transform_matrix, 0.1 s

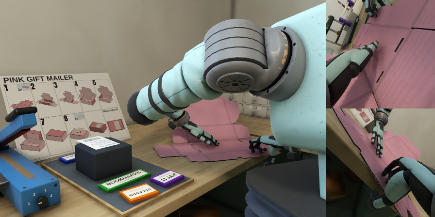R 408 -106 791, 45 10 -89, 82 35 46, 25, tips 14 14 91, 14 65 91, 5 37 63. L 569 55 790, 15 -5 -99, 27 96 -1, 24, tips 47 -87 63, 23 -119 82, 4 -129 86. Base. Camera -319 511 1118, 92 -34 -17, -34 -94 1
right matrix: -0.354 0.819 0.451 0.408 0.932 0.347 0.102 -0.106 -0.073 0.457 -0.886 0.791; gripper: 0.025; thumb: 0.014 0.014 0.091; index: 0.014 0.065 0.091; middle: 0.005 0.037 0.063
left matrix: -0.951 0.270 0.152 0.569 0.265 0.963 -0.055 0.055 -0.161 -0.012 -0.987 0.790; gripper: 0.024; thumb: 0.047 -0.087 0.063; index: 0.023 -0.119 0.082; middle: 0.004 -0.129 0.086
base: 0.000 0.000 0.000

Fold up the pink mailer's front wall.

right matrix: -0.355 0.820 0.450 0.409 0.932 0.348 0.101 -0.106 -0.074 0.455 -0.887 0.790; thumb: 0.014 0.013 0.091; index: 0.013 0.065 0.092
left matrix: -0.949 0.273 0.160 0.569 0.276 0.961 -0.002 0.059 -0.155 0.042 -0.987 0.780; gripper: 0.010; index: 0.025 -0.114 0.088; middle: 0.005 -0.113 0.099
